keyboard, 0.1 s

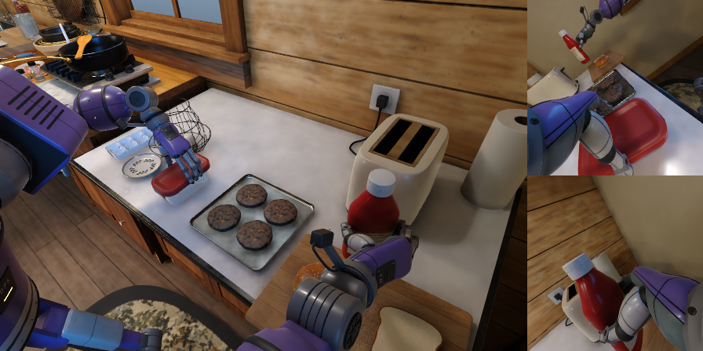R 158 423 336, 4 43 90, 100 -2 -3, 69, tips 15 6 125, 20 90 125, 3 90 126, -13 85 122. L -280 543 664, 1 100 0, -76 1 65, 94, tips 14 7 124, 21 -103 125, 4 -101 125, -13 -101 122. Camera 613, -5 65 76, 100 7 0

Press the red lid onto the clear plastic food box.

R> x15 L> f2 x15
